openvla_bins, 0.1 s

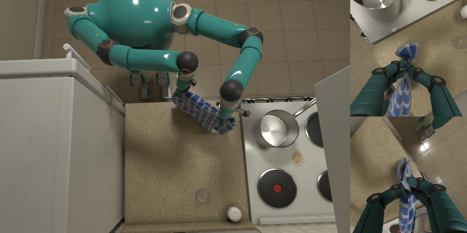R 36 -116 954, -1 26 97, 51 -83 23, 0, tips 0 -10 143, 12 4 144, -12 2 146. L 206 8 929, 11 38 92, -48 83 -29, 0, tips 0 5 144, 12 -8 147, -12 -13 145. Camera 1152, -1 -19 -98

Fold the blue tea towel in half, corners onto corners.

126 124 127 133 122 119 0 128 128 128 128 128 128 128 128 128 131 114 130 126 123 117 0 128 128 128 128 128 128 128 128 128
